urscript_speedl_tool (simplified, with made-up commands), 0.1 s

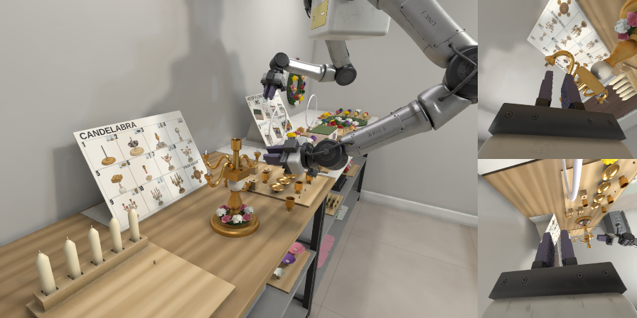R 138 172 1323, -29 82 -49, 85 0 -52, 15. L 99 272 778, -82 21 53, -35 53 -77, 18. Base. Camera 473, 1 34 94, 100 -2 0

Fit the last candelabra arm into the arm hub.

right: speedl(in_tool([0.000, 0.000, 0.000, 0.00, 0.00, 0.00]), a=5)
right: rq_move(215)
left: speedl(in_tool([0.005, -0.128, -0.009, -0.17, 0.62, 0.18]), a=5)
left: rq_move(205)
set_base([0.000, 0.000, 0.00])
